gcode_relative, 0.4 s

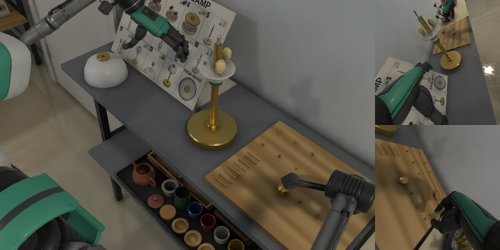R 544 -506 64, 5 -21 -98, 96 28 -1, 7, tips 15 31 124, 16 62 125, 6 44 67, -10 40 59, -21 40 54. L 608 92 152, -3 2 -100, -39 92 3, 96, tips 15 36 106, 21 -130 107, 4 -130 108, -12 -130 105, -30 -123 86. Base. Camera -13 -540 770, 55 45 -71, 64 -77 1

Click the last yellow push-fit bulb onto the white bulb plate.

T1 G91 G1 X9.5 Y61.3 Z54.3 A-0.1 B-0.3 C6.4 S0.0
T1 M100 (middle) 0.1 0.1 -3.1
T1 M100 (ring) 0.1 0.8 -1.5
T1 M100 (little) -0.5 1.2 -2.2
